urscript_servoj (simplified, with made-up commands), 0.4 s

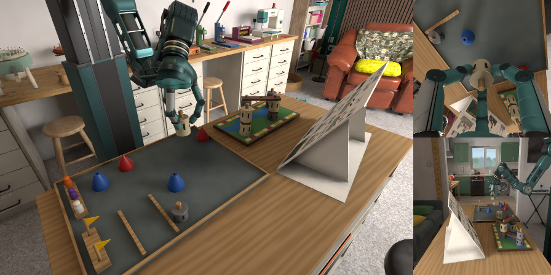R joints 13 24 114 -36 -106 -140, 482 -159 183, 8 -3 -100, -30 95 -5, 34, tips 0 -27 152, 22 12 153, -22 12 152. Torso joints 720. Base. Camera 829 -546 470, -47 68 -56, 83 56 -2
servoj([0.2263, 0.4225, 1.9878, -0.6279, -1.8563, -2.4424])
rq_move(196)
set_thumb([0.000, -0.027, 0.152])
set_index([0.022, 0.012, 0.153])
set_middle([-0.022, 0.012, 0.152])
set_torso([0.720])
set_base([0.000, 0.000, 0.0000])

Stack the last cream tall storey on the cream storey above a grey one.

servoj([-0.0706, 0.4538, 1.9885, -0.7354, -1.9353, -2.3123])
rq_move(221)
set_thumb([0.000, -0.015, 0.148])
set_index([0.007, 0.004, 0.146])
set_middle([-0.007, 0.004, 0.146])
